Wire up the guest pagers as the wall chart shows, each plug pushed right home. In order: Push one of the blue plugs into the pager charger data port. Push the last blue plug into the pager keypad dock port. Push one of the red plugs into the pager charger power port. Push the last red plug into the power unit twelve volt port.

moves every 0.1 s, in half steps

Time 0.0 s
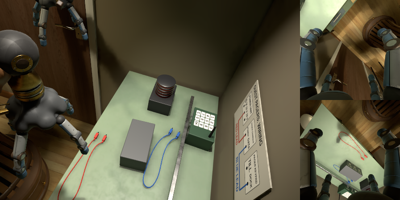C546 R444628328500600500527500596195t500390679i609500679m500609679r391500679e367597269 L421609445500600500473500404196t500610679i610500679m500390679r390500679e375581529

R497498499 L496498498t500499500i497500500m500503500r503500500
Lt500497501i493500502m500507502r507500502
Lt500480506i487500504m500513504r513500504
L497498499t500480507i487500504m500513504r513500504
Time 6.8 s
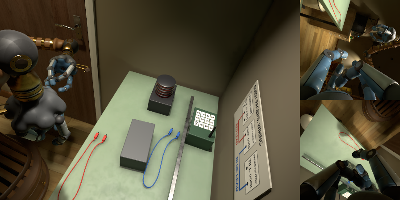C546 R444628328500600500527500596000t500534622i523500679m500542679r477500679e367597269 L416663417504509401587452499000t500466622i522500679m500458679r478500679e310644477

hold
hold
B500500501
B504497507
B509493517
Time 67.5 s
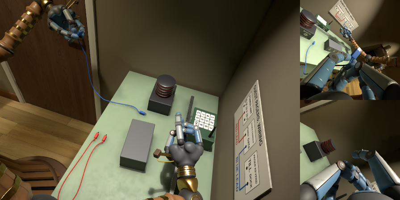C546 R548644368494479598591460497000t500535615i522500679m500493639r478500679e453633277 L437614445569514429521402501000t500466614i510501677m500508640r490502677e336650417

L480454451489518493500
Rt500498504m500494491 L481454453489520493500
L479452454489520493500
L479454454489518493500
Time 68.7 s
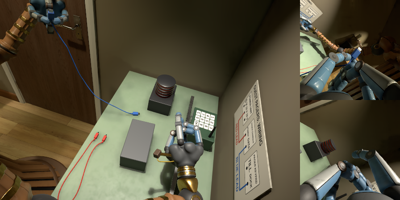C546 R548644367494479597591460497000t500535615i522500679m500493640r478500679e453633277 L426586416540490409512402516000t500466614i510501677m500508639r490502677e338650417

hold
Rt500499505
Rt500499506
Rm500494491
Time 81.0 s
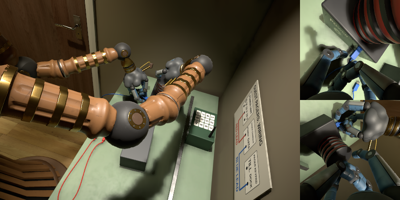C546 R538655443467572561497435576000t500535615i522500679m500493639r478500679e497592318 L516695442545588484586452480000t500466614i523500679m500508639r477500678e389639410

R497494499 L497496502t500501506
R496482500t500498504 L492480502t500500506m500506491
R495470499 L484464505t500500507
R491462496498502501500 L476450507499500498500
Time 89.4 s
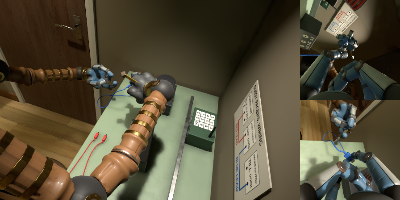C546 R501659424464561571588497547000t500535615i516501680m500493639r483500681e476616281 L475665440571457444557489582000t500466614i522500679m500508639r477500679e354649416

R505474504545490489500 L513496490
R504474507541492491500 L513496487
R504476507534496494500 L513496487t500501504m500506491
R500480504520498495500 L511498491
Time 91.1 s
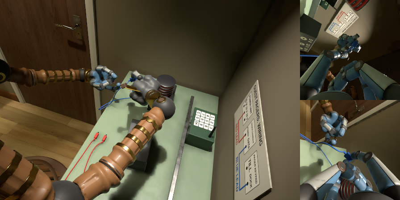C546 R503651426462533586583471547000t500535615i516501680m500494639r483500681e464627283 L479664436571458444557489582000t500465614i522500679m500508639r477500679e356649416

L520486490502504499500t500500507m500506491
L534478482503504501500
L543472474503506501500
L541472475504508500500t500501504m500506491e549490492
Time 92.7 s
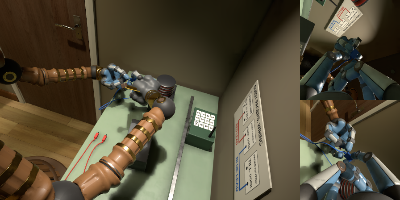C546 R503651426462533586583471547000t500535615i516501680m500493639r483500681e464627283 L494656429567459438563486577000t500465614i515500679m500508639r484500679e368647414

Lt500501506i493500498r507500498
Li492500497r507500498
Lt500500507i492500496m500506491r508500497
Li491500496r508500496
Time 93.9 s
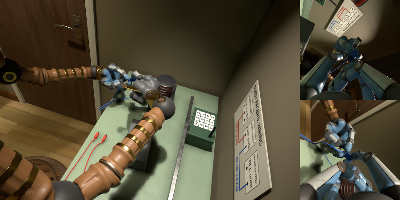C546 R503651426462533586583471547000t500536615i516501680m500494639r483500681e464627283 L494656429567459438563486577000t500465614i515501679m500508639r485500679e368647414

Li505500500r495500500
Li505499500r495500500
Lt500501504i505499500m500506491r495500500
Li505500500r496500500
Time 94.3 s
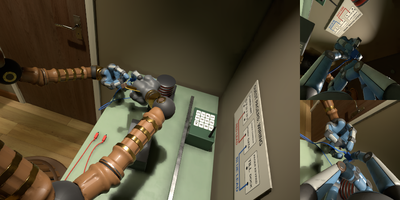C546 R503651426462533586583471547000t500536615i516501680m500493639r483500681e464627283 L494656429567459438563486577000t500465615i519500679m500507640r480500679e368647414

Li503500500
Lt500501505
Lt500501506
hold
Lt500500507m500506491
hold
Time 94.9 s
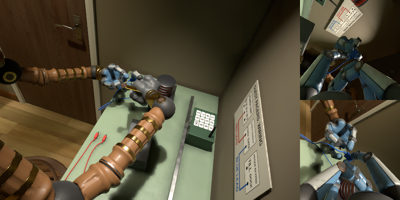C546 R503651426462533586583471547000t500536615i516501680m500494639r483500681e464627283 L494656429567459438563486577000t500465615i522500678m500508639r478500679e368647414

L499496498
L501496497t500501504m500506491
L501496497
hold
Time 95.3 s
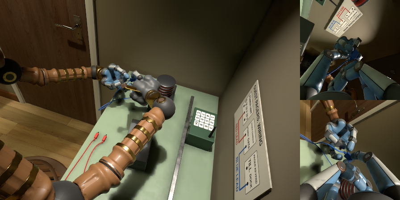C546 R503651426462533586583471547000t500536615i516501680m500493639r483500681e464627283 L494656428567459438563486577000t500465615i522500678m500507639r478500679e368647414

Lt500501505
Lt500501506
Li495500500r505500500
Lt500500507m500506491
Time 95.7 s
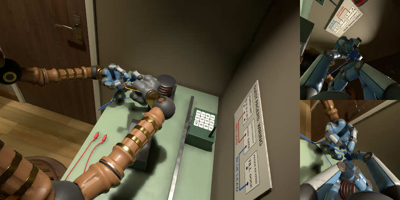C546 R503651426462533586583471547000t500535615i516501680m500494640r483500681e464627283 L494656428567459438563486577000t500465614i522500679m500508639r479500679e368647414

Li495500500r505500500
Li495500500r505500500
Lt500501504i494500499m500506491r506500499
Li493500498r507500498
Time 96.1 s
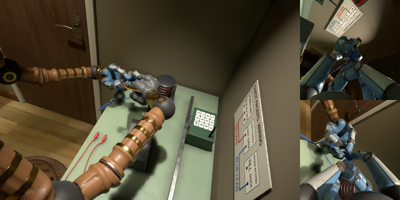C546 R503651426462533586583471547000t500536615i516501680m500493639r483500681e464627283 L494656428567459438563486577000t500465615i515500679m500507640r485500679e368647414

Li492500497r508500497
Lt500501505i493501498r508500497
Lt500501506i493501498r508500497
Li491501496r509501496
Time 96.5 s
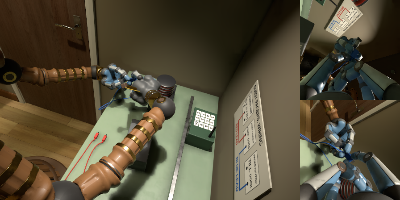C546 R503651426463533586583471547000t500535615i516502680m500494640r483501681e464627283 L494656428567459438563486577000t500465614i511500679m500508639r489500678e368647414

R496500500 Lt500500507i489502493m500506491r511501493
Li488502493r512501493
hold
Rt500498506i502500500r498500500
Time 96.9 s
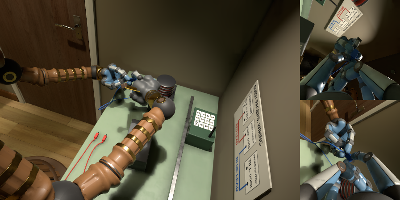C546 R503652426463533586583471547000t500536615i516502680m500493639r483501681e464627283 L494656428567459438563486577000t500465615i510500678m500507640r490500678e368647414

Rt500499506i505500500r495500500
Rt500499507i505500500r495500500
hold
Ri502499500r498499500
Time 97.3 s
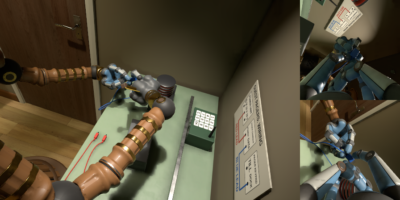C546 R502652426462533586583471547000t500535615i521502680m500493639r479501680e464627283 L494656428567459438562486577000t500465615i511501678m500507639r490501678e368647414

Rt500498504i501498499r500499499
Rm500494491r500499499
hold
Rt500499505r499500499
Rt500500506
hold
Rt500500507
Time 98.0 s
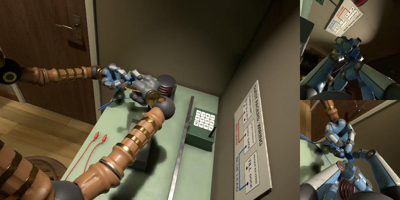C546 R503652426462533586583471547000t500535615i522500679m500493639r478500679e464627283 L494656428567459438563486577000t500465615i510501678m500507640r490501678e368647414

hold
Lt500501506i495499498m500506491r505499498
Rt500498504 Li488499493r512498493
Lt500501507i488498493r512497493
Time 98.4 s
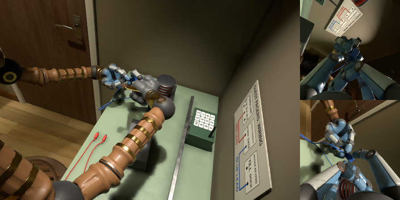C546 R503652426462533586583471547000t500535615i522500679m500493640r478500679e464627283 L494656428567459438563486577000t500465615i511500679m500507639r490500678e368647414

Lr512497493
Rt500499505
Rt500500506 Lt500501504i488502493
Li488504493r512501493
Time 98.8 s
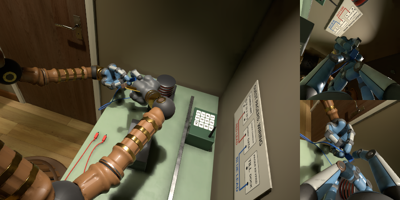C546 R503652426462533586583471547000t500535615i522500679m500493639r478500679e464627283 L494656428567459438563486577000t500465615i511498678m500507640r490498678e368647414

Rt500500507
hold
Rt500499507
Rt500498504
hold
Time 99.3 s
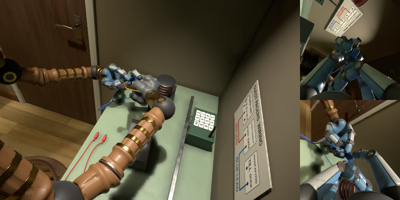C546 R503652426462533586583471547000t500535615i522500679m500493639r478500679e464627283 L494656428567459438563486577000t500465614i511500678m500508639r490501678e368647414

hold
R509490488t500499505e513490494 L490502503
R521482473t500499506e518484487 L484506508
R537476457e517482482 L482508509
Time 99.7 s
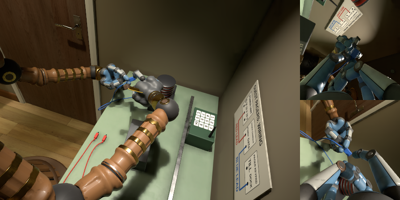C546 R506649422463533586583471547000t500535614i522500679m500493639r478500679e465626281 L493657429567459438562486577000t500465615i510500678m500507639r490501678e368647414

R544474450t500500507e520478483 L485510507503500501500
R547478455499498494500m500494491 L494508501510498501500
R544484464496498486500 L504504495517494501500
R551490469491498477500t500499504m500494491 L519500489527490502500
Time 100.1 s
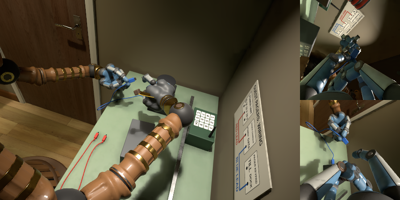C546 R518646412465538585580466549000t500535615i522500679m500493640r478500679e469621277 L493659429570467436560479577000t500465614i511500678m500508639r490501678e366647415

R562492467488500472500t500498504 L529498482537488503500
R567494468488498472500e545452489 L538496477542486503500
R567496471486498473500t500499505 L543496474543488505500
R567498476485498472500t500500506 L546494472543488505500
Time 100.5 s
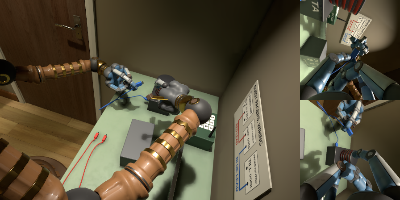C546 R532645406472551581573456553000t500534614i522500679m500493639r478500679e478611274 L501659424575486435555459573000t500466614i511500678m500507639r490501678e363648413

R562498479485496472500 L546492472543490505500
R556498480485494472500t500500507 L542492472543492505500
R554500481485496472500e534456503 L540492473543492505500
R550500482483496473500t500499507 L539492476543492505500
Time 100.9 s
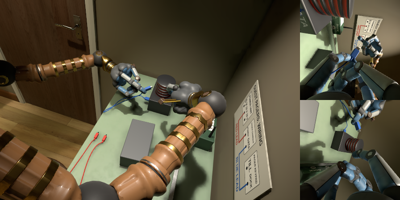C546 R546646401481564574560448561000t500535615i522500679m500493640r478500679e486602274 L512659418579510440553439559000t500465614i511500678m500508639r490501678e364648412

R545498482483494473500t500498504 L538492477544494506500
R540498485483492473500m500494491 L532494480542496507500
R538498489483492475500 L530494480542498507500
R536498490483492475500t500499505 L529494482543500509500
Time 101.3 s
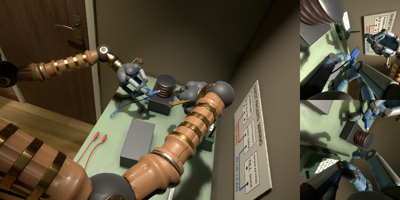C546 R558647397492577563543445572000t500534614i522500679m500493639r478500679e491594275 L521659413579535450555424535000t500466614i511500678m500507639r490501678e368647409

R533498489482492474500t500500506 L527492483543500509500
R530500489480492475500e526460512 L525494483544502511500
R530498491479492477500t500500507m500494491e526458517 L526494482542502512500
R530496491479490477500e524462520 L527492483542502515500
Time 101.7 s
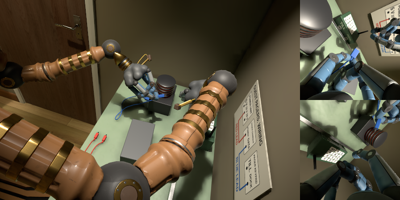C546 R566648394503586551528450582000t500535615i522500679m500493639r478500679e496586277 L528659410575555463562422508000t500465614i511500678m500508639r490501678e376644406

R530498491479488477500t500499507e522464521 L526492484542504515500
R532500490479488477500t500498504m500494491e522464524 L527492483540506516500
R533500489478490479500 L529494482539508518500
R537500487477490481500 L532494480539508521500
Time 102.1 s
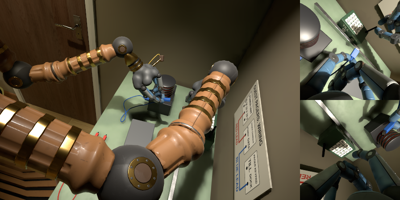C546 R574648391513592537512461591000t500534614i522500679m500493639r478500679e501578281 L535658407565573479571432482000t500465614i511500678m500508639r490501678e389638402

R540500490477488481500t500499505 L536494478539508521500
R547498485477488481500t500500506 L541492475536508520500
R549500484478490483500 L541494475531508521500
R545500485483492487500t500500507 L536494478523506519500
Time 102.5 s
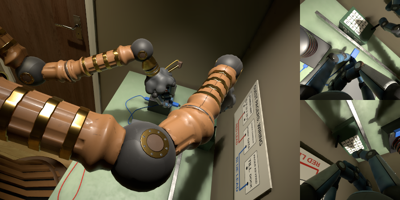C546 R586649387522595524500476597000t500535615i522500679m500493639r478500679e505571288 L544658402551586495578451462000t500465614i511500678m500507639r490501678e405628397

R533500489488494491500 L527494483516504514500
R517496494 L513494490509504506500
Rt500498504
Rm500494491
